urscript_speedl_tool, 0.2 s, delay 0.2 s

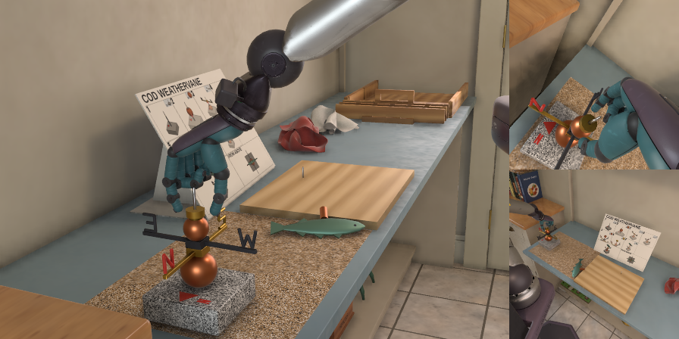R -94 289 821, -4 100 -8, -94 -1 35, 27, tips 15 17 124, 15 76 126, 6 44 74, -10 40 66, -21 39 60. Base. Camera 1257, -1 28 96, 100 3 0

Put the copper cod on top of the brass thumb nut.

speedl(in_tool([-0.219, -0.074, -0.028, -0.12, -0.06, 0.66]), a=5)
rq_move(155)
set_thumb([0.000, -0.018, 0.000])
set_index([0.000, 0.023, 0.000])
set_middle([0.000, 0.000, 0.000])
set_ring([0.000, 0.000, 0.000])
set_little([0.000, 0.000, 0.000])
set_base([0.000, 0.000, 0.00])
